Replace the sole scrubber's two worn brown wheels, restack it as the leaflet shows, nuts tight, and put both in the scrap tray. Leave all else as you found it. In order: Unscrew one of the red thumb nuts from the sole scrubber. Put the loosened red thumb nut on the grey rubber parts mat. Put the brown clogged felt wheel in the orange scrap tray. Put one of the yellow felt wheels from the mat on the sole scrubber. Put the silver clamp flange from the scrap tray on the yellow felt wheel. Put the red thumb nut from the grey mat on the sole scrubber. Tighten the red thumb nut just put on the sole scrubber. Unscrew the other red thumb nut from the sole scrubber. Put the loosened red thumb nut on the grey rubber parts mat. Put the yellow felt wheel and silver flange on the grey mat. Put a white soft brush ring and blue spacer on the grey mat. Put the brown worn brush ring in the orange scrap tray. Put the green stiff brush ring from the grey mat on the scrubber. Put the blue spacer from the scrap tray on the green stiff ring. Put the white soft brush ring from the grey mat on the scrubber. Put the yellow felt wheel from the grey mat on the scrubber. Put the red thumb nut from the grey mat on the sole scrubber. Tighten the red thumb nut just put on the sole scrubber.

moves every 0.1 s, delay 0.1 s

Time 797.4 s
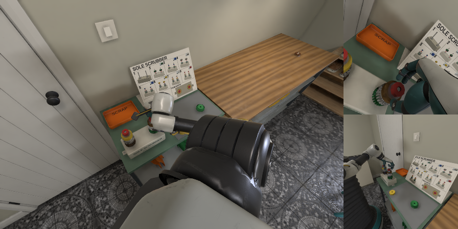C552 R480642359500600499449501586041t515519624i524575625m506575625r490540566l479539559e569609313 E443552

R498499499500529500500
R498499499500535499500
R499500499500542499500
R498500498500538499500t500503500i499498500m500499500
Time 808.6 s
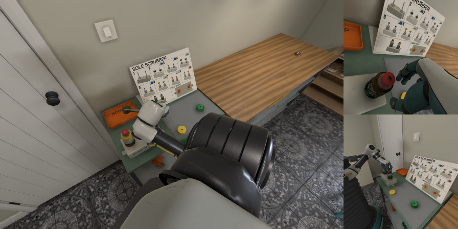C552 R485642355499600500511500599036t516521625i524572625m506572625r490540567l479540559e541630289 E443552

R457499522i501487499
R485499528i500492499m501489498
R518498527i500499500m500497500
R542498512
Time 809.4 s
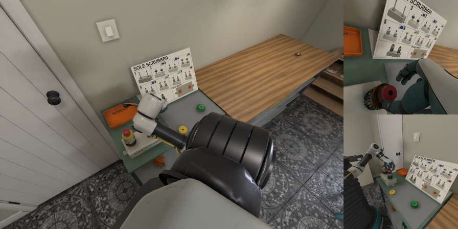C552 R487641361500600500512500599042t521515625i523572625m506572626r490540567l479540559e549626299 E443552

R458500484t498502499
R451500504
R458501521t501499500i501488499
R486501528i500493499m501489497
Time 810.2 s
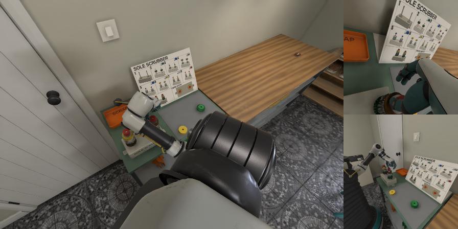C552 R480642365499600500511500599038t524519625i523572625m507572625r490540567l479540559e538628299 E443552

R515498468t484511500
R481498474t494507499
R457499485t498502499
R451500505t499500500
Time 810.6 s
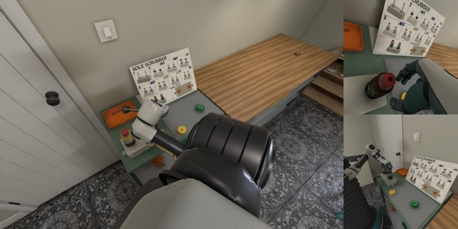C552 R485641355499600500511500599036t515521624i523572625m507572625r490540567l479540559e540630290 E443552

R457500521i501488499
R486500527i501494499m501490498
R518498527i501499500m500497500
R542498512i500501500
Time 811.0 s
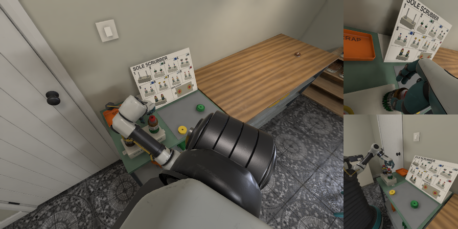C552 R472642361500600500511500599036t514521624i523571625m507573625r490540567l479540559e525631291 E443552

R549496494
R535497474t493502500
R516498466t486510500
R482499472t493508499
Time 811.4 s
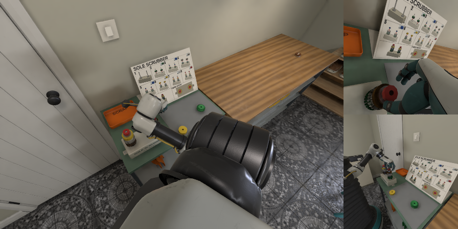C552 R487641361500600500511500599042t520515625i523572625m506572625r490540567l479540559e548626298 E443552

R458500485t497502499
R450499505t499500500
R457500519i501487499
R490500516i500493500m501489498
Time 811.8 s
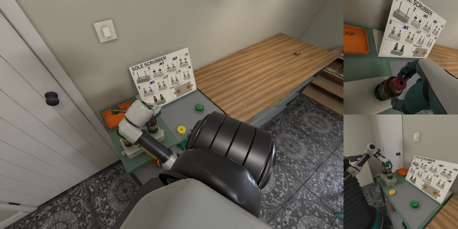C552 R475641356499600500512500599043t514522624i523577626m505582627r490540567l479540559e525632285 E443552

R524499506i500499500m500497499
R531499498m500500499
R518498497m500501500
hold
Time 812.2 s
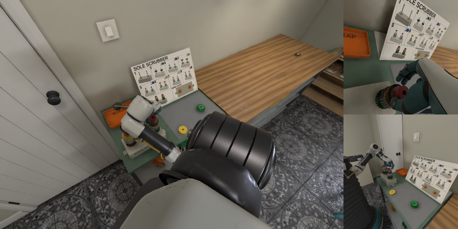C552 R480642360500600500511500599035t515521625i523572625m506571625r490540567l479540559e534630292 E443552

hold
hold
hold
hold
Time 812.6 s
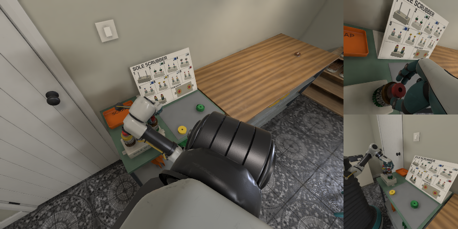C552 R480641359499600500511500599036t515521625i523572625m506572625r490540567l479540559e535630292 E443552

R501499501
hold
hold
hold
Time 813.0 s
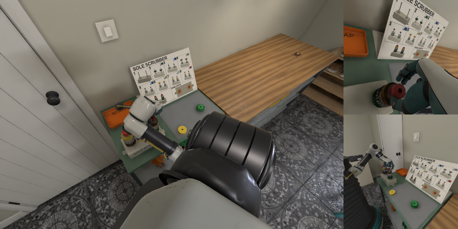C552 R480641360499600500511500599036t515521625i523572625m506572625r490540567l479540559e535630293 E443552

R485498500
R475498502
R488498509
R512499514
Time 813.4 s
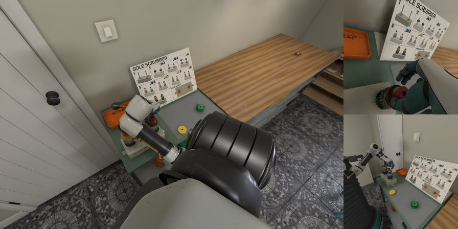C552 R475641360499600500511500599036t515521625i523572625m506572625r490540567l479540559e528631292 E443552

R534500507
R539499492
R528499478t493506499
R507498473t490512498
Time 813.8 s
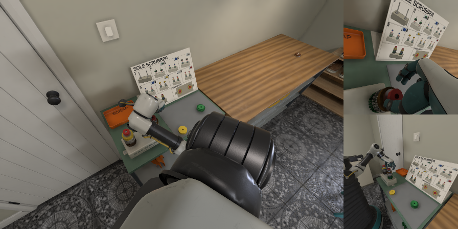C552 R485642362499600500511501599046t523511625i523572625m506572625r490540567l479540559e544627299 E443552

R481498478t497504499
R464498489t499500500
R461498507i501498500
R469499518i501489499
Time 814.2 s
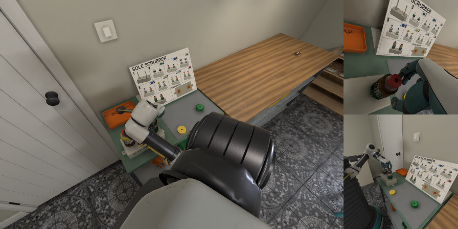C552 R480641355499600500512500599041t514522624i523582626m506574625r490540567l479540559e532631287 E443552

R492500523m501492499
R515499521i500499500
R534500509i500501500m500499500
R538499493m500501500
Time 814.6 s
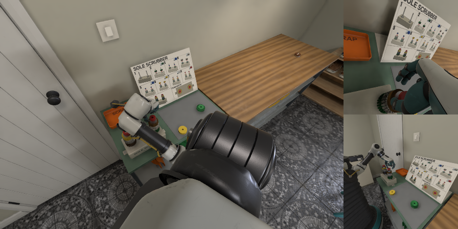C552 R477641363500600500511500599035t515521624i524571625m506572625r490540567l479540559e532630296 E443552

R527499479t493505500m500501500
R508499474t492512499
R482499479t497504499
R464499489t498501500
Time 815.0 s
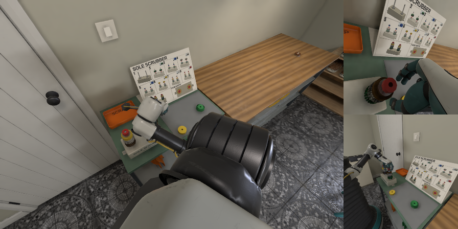C552 R486641358499600500511500599036t516521624i524572625m506572625r490540567l479540559e544628294 E443552

R461499505t499499500
R470499515i500491500
R496498512i500496500m501492499
R519497505t500498500i500501500m500499499
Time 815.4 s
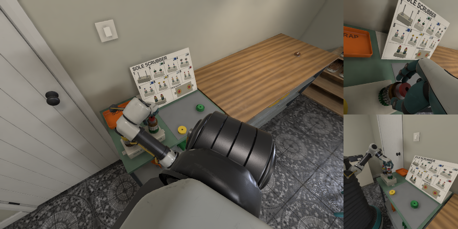C552 R475641358500600500511500599037t515521624i524573625m506574626r490540567l479540559e526631288 E443552

R522498498500502500500m500501500
R512497498500508500500t500499500m500501500
R501498498500521500500
R497499499500531500500
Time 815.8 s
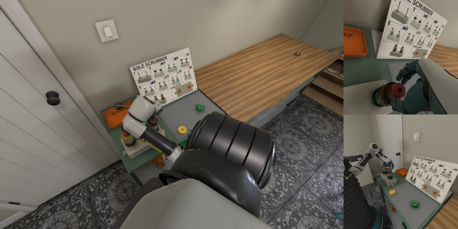C552 R480641360499600500515500599038t514520624i524574625m506573625r490540567l479540559e533630292 E443552

R496499499500525500500
hold
hold
Rt501504500i500495500m500495500
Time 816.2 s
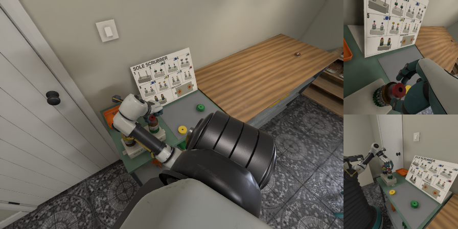C552 R481641360499600500544501590038t514520624i524574625m506573625r490540567l479540559e524631292 E443552

hold
Rt500504500i500495500m500495500
Rt500499500i500498500m500499500
Rt500503500m500499500r500500499
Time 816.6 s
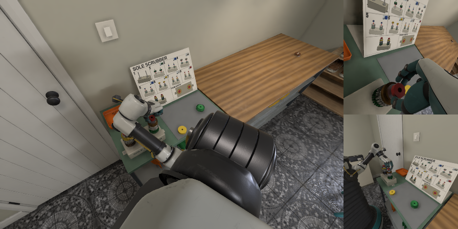C552 R480641360499600500544501590030t515523624i524569625m506568625r490540567l479540559e523631292 E443552

Rt501509499i500496499m500496499r500500497l500500498
R500499499t501512498i499495499m500495498
Rm500495498r500500497l501500497
Rt500511497i500496499m500494498r500500497
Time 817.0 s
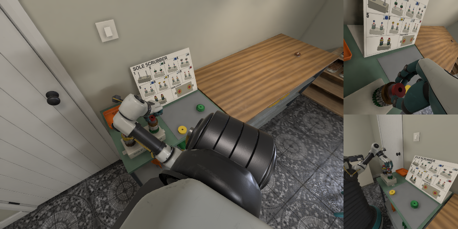C552 R480641360499600500544501590025t515526624i523566625m507567625r490540564l479540558e523631292 E443552

Rr500500497l501501498
Rr500500497l500500498
Rr500500497l500500498
Rt500511498l500500498
Rr500501497l500501498
R500498499500495499500
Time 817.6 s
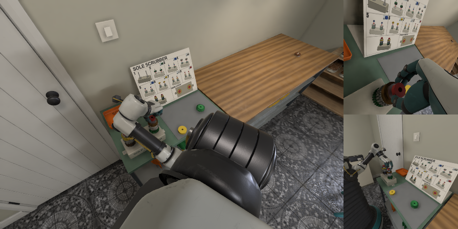C552 R480641360499600500544501590025t515526624i524565625m507566625r490540559l479540554e523631292 E443552

R500497499500487500500
R500497500500474500500r500501499l500501498
R500497500500463500500
R500497500501456500500
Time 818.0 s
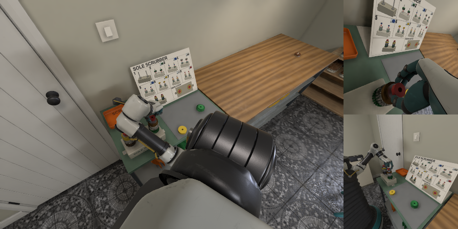C552 R481641360500600499528501596025t516525624i524565625m507566625r490541557l478541552e529631292 E443552

R500497500501455501500m499496499r499501499
R500497499500462501500
R499497499500470500500
R499497500500475500500
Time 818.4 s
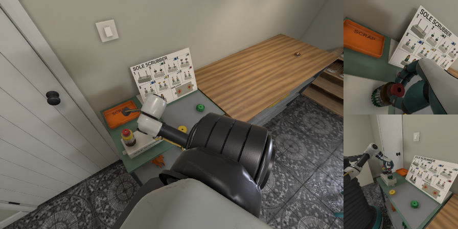C552 R480641360500600500471500596025t518525625i524565625m506565625r490542556l478542551e555622304 E443552

R499497500500478500500t496512497r500501500
R499497499500486500500
hold
hold
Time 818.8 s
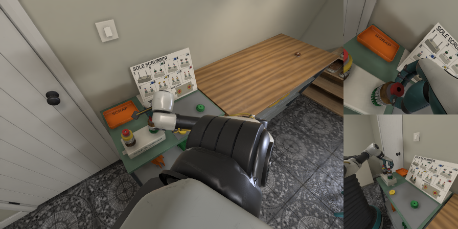C552 R481640359501600500445501583025t518526625i524566625m506566625r490543556l478542551e572603318 E443552

R498498500t495510497
R498500500t499505499i499498500m500498499
R499502500t502499500i500501500m500499500
R499501500500503500500t503497500i500503500m500502500
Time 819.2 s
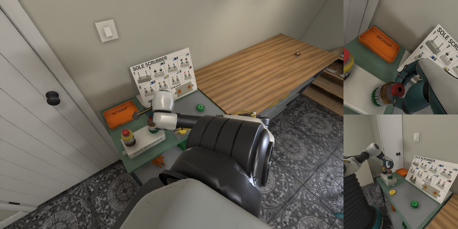C552 R480640359500600500444500583025t515526624i524566625m506567625r490543556l478542551e572603319 E443552

R499500500500507500500t502499500i500501500m500501500
R498499500500515500500t500498500i500502500m500503500
R498499499500522500500t500496500i500504500m500505500r500500501l500500501
R497499498500527500500t498496500i500505500r500497503l500498504
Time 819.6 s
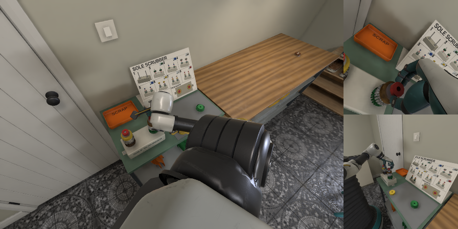C552 R480641359500600500453500588030t518523624i524568625m506568625r490543556l478542551e567611312 E443552

R498499499500533500500t498498500m500503500r500498506l501497504
R498499499500536499500r500499504l500499504
R498500498500526499500l501500502
Rr500500502l501500502
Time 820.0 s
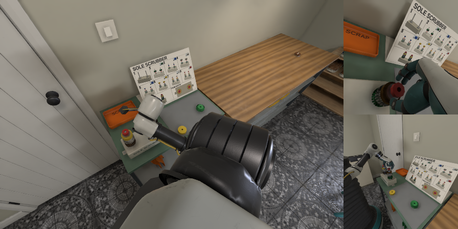C552 R480641360499600499494501600038t516520624i524573625m506573625r490541561l478539555e543628296 E443552

R500499500
Rt499505500i500496500m500495500r500499504l500500504
Rl500500503
Rt499505500i500496500m500495500r500500502
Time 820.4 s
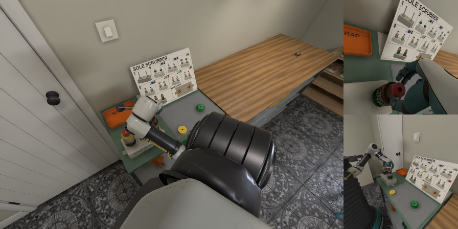C552 R480641359499600499503501600036t516521624i524572625m506572625r490540564l479539558e538629294 E443552

Rt500505500i500496500m500496500
Rt500502499i499500500m500499499
Rt501506499i499499500m500497499r500500498l500500498
Rt501510497i499497499m500495498r500500497l501500497
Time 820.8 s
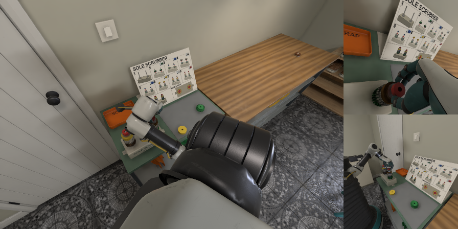C552 R480641359500600499503501600027t515525625i524567625m506567626r490540566l479539560e538629294 E443552

Rr500500497
Rt501511497i500496499m500494498r500500497l501501497
Rr500500497
Rr500500497l500500498
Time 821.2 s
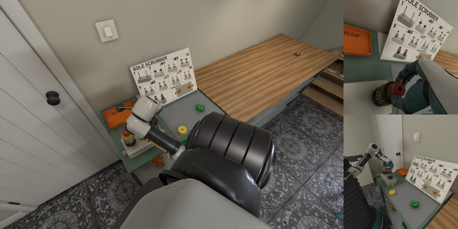C552 R480641359500600499503501600025t515526624i523567625m506567625r490540562l479540556e538629294 E443552

Rr500501497l500500498
Rl500500498
hold
R499499500500497500500r500501498l500501498
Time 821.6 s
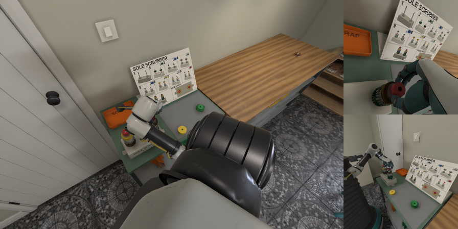C552 R480641359500600499503501600025t515526624i524566625m506567625r490541559l479540553e538629294 E443552

R499498500500492500500
R500498500500483500500
R500498501501473500500t500511498r499501499l500501499
R499498500501468500500
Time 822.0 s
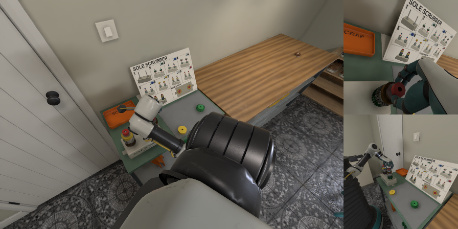C552 R480641360500600499492501600025t515526624i524566625m506566625r490542557l478541552e544628297 E443552

R499497500500470500500m500496499r500501499
R499497500500474500500
R499498499499480500500t500512497
R498499499499488500500
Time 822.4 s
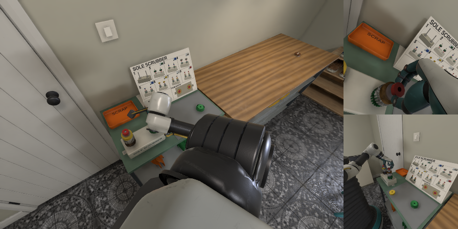C552 R480640360500600500454500589025t515526624i524566625m506565625r490543556l478542551e566611312 E443552

hold
hold
hold
hold
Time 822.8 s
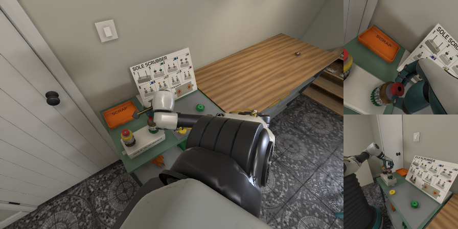C552 R480640359500600499444501583025t515526624i524567625m506566625r490543556l478542551e572601320 E443552

hold
R498500499
R497500499
hold
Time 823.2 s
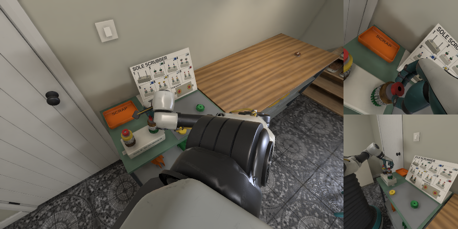C552 R480640359500600499445501583025t515527624i524567625m506566625r490543556l478542551e572601320 E443552

R497499499
hold
hold
R497492499
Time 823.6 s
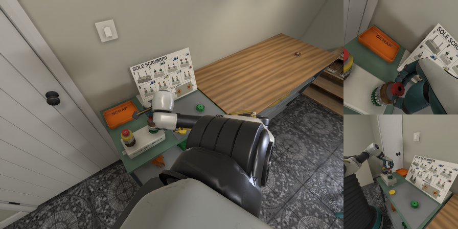C552 R480640359500600499445501583025t515527624i524567625m506566625r490543556l478542551e572602319 E443552

R496485501
R493482509500503500500
R488485520500506500500
R483491533500509500500
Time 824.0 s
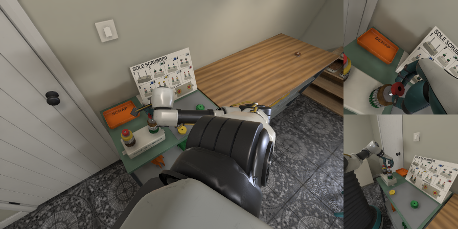C552 R479636360500600499446500584025t514527624i524567625m506566625r490543556l478542551e572596325 E443552

R481499542500511500500
R490511545500512500500
R502522544501512499500t502510498i499495499m500495498
R518531538501512499500
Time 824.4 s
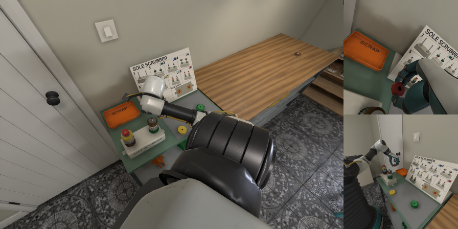C552 R474635376499600499458501591025t515527624i524567625m506566625r490543556l478542551e556610323 E443552

R528536530501512500500
R534537523501512500500
R534538518501512500500
R535538517501512500500
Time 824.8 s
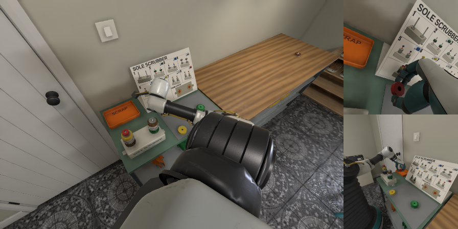C552 R483649389500600499473501596025t516527624i524567625m506566625r490543556l478542551e559608323 E443552

R535538516501512500500
R535540515501512500500
R532542513500512500500
R524541509500510500500
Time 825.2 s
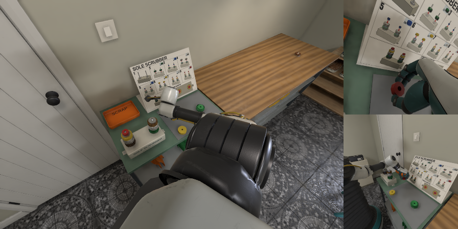C552 R497665396499600499489500599025t516527624i524567625m506566625r490543556l478542551e563608320 E443552

R513535506501508499500
R505525502501505499500
R500512500t500507498i499496499m500497499
R499504500t500502500i500499500m500499500
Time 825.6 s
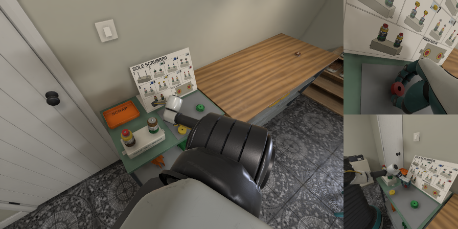C552 R504680399500600499501501600025t516527624i524567625m506566625r490543556l478542551e558614315 E443552

R499502500t500499500i500501500m500501500
R499501499t500497500i500503500m500503500
Rt500496500i500505500m500505500
Rt500490500i500509500m500511500r500500503l500498504
